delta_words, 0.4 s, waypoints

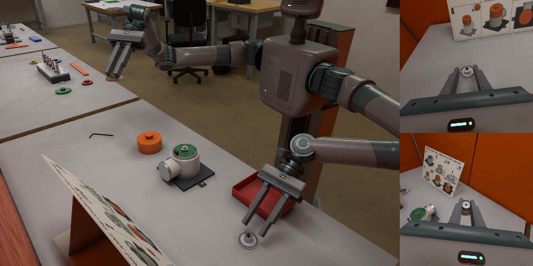R -288 338 934, -25 56 -79, -95 0 30, 22. L 147 623 536, -58 58 -57, -70 0 71, 44. Base. Camera 665, 0 52 85, 100 0 0

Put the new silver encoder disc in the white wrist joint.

R left 1 away 2 tipaway 0 close 22 L right 0
